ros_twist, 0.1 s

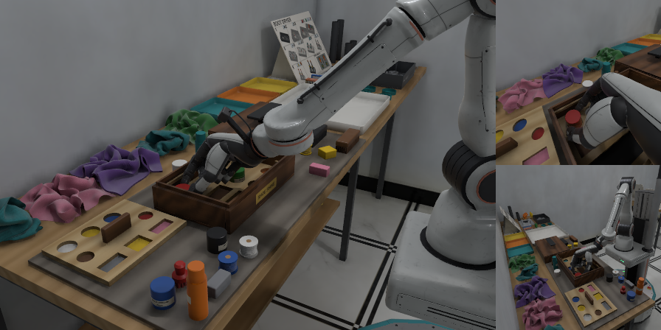R 640 178 55, 53 40 -75, 62 -79 2, 23, tips 21 35 177, 21 98 178, 9 61 103, -14 58 90, -30 56 82. Camera 150 904 536, 38 -81 -44, -90 -43 1

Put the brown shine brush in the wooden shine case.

twist: {linear: {x: -0.008, y: -0.006, z: 0.053}, angular: {x: 0.00, y: 0.00, z: 0.00}}
gripper: {position: 0.023}
thumb: {thumb_x: 0.000, thumb_y: 0.000, thumb_z: 0.000}
index: {index_x: 0.000, index_y: 0.000, index_z: 0.000}
middle: {middle_x: 0.000, middle_y: 0.000, middle_z: 0.000}
ring: {ring_x: 0.000, ring_y: 0.000, ring_z: 0.000}
little: {little_x: 0.000, little_y: 0.000, little_z: 0.000}
